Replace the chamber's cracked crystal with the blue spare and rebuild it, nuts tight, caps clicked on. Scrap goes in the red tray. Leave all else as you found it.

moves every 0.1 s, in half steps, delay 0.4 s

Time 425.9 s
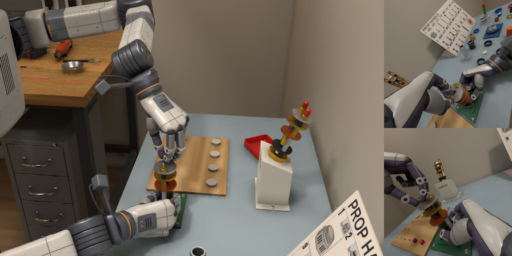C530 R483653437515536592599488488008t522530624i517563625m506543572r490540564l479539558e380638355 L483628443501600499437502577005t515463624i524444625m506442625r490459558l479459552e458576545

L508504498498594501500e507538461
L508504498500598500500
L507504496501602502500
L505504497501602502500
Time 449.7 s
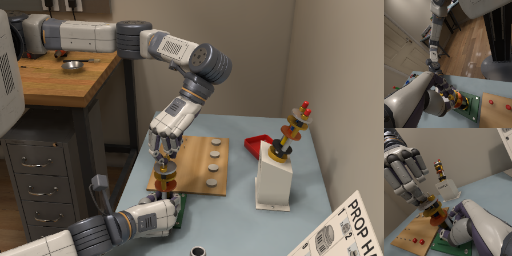C530 R483653437515536592599488488008t522530624i517563625m506543572r490540565l479539558e380639355 L484628443499600499569501572014t514468625i524439625m506439625r490457556l478458551e460587528

L504502498498412501500i501500500r500502504l501501504
L504502498498416501500r500501504l501501503
L503500496498420501500r500500502l501501502
L501504497498420501500r500500503l501501503e490446480
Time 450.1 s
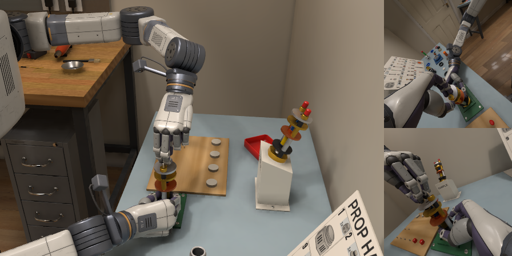C530 R483653437515536592599488488008t522530624i517563625m506543572r490540565l479539558e380638355 L484628444500600499507501600016t515469625i523438625m506438625r490458556l478459551e459577545

L501504497501418502500r500500503l500501504e502492477
L505502497500412500500t500499500r500499503e510518466
L507502496500402500500m500499500r500500502l500500502
L504502495498394501500r500500502l501500502
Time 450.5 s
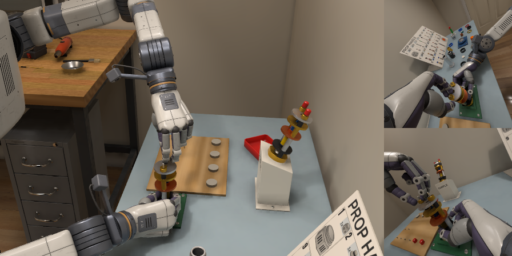C530 R483653437515536592599488488008t522530624i517563625m506543572r490540565l479539558e380639355 L483628444501600498458502591016t515469625i524438625m506438625r490459560l478460554e456565546

L504502494500388500500e496482399
L504502495500386500500
L504504495503394501500r500501501
L504506498501406502500t500494500i500505500m500505500r500501501e495534411
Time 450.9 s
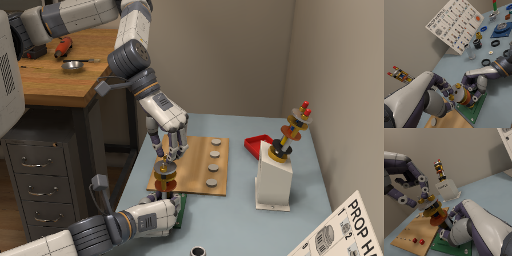C530 R483653437515536592599488488008t522530624i517563625m506543572r490540565l479539558e380638355 L483628443502600499410502544015t515469625i524438625m506438625r490459564l478461558e457564535

L504508498501424502500e500556435
L504510498501446502500t500494500i500506500e501556454
L504508500501470502500t501500500i500506500m500505500
L504506500501490502500t501498499i500503500m500501500
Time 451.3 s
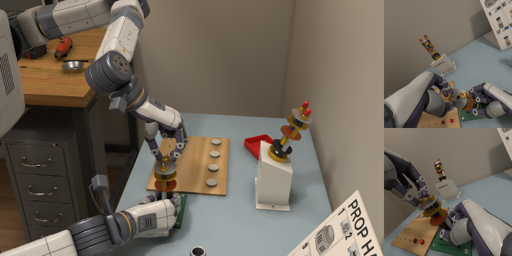C530 R483653437515536592599488488008t522530624i517563625m506543572r490540565l479539558e380639355 L483628443503600500404503472015t515468625i524438625m506437625r490459565l479461560e456565516

L504504500501512502500t501492498i499502499m500502499l500500499
L502506499501530502500t502485496i498503498m500503498r500500497l500500497
L503504501500550500500t501487496
L505504502500566500500t501489497i499505498m500504498r500500497
